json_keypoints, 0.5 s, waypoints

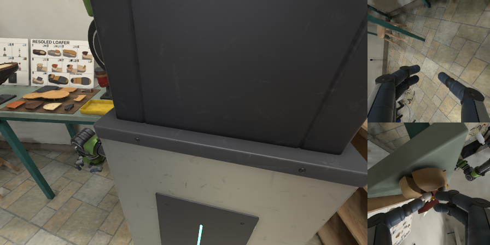R 474 88 844, -6 89 -45, -95 8 30, 19, tips 0 -19 130, 12 19 131, -12 16 130. L 153 584 598, 3 62 -79, 23 -77 -60, 36, tips 0 27 145, 12 -25 146, -12 -26 146. Base. Camera -297 1 1265, 81 19 -56, 24 -97 2
{"right": {"points": [482.0, -18.7, 897.9, 493.0, 86.5, 837.9, 455.7, 89.7, 849.5], "thumb": [0.0, -19.1, 129.6], "index": [11.5, 18.7, 130.7], "middle": [-11.5, 15.6, 130.2]}, "left": {"points": [149.2, 509.3, 691.7, 159.7, 562.1, 580.9, 146.8, 605.0, 614.1], "thumb": [0.0, 27.0, 145.2], "index": [11.5, -25.2, 146.2], "middle": [-11.5, -26.3, 146.3]}, "base": [0.0, 0.0, 0.000]}

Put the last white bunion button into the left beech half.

{"right": {"points": [481.6, -19.0, 910.7, 492.6, 86.2, 850.7, 455.2, 89.4, 862.3], "thumb": [0.0, -19.8, 129.4], "index": [11.5, 17.5, 130.7], "middle": [-11.5, 16.9, 130.4]}, "left": {"points": [149.9, 509.7, 704.6, 160.5, 562.5, 593.8, 147.6, 605.3, 627.0], "thumb": [0.0, 27.1, 145.2], "index": [11.5, -25.5, 146.3], "middle": [-11.5, -26.4, 146.2]}, "base": [-0.5, 0.1, -0.001]}
